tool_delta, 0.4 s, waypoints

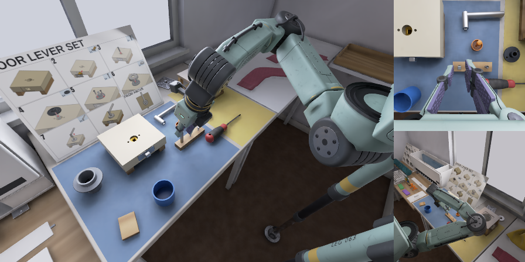R -24 415 376, -25 94 24, 69 0 73, 24. Base. Camera 504, 3 75 67, 100 -4 0

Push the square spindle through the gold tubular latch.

R492499523500500500500 B500500500
